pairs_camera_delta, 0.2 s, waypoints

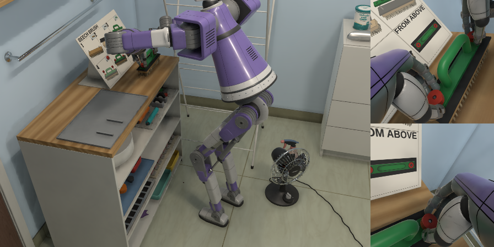R -176 -412 2303, -14 84 53, -34 -54 77, 22, tips 14 27 124, 24 65 125, 6 65 125, -10 40 62. L -229 -320 2179, 16 74 66, 58 47 -67, 22, tips 17 -27 124, 24 -65 125, 6 -64 125, -10 -40 61. Base. Camera 1081, -3 -81 -59

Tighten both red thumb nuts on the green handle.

R: position x=+2 y=+1 z=-2 rotation rx=-0.5 ry=-24.7 rz=-18.5 grip=+12 thumb thumb_x=+1 thumb_y=-5 thumb_z=+0 index index_x=+0 index_y=+8 index_z=+0 middle middle_x=+0 middle_y=+7 middle_z=+0 ring ring_x=+0 ring_y=+0 ring_z=+2 | L: position x=+2 y=+1 z=-2 rotation rx=-0.8 ry=-24.9 rz=-18.5 grip=+13 thumb thumb_x=-1 thumb_y=+6 thumb_z=+0 index index_x=+0 index_y=-7 index_z=+0 middle middle_x=+0 middle_y=-7 middle_z=+0 ring ring_x=+0 ring_y=+0 ring_z=+3 | base forward=+0 left=+0 turn_left=+0.0
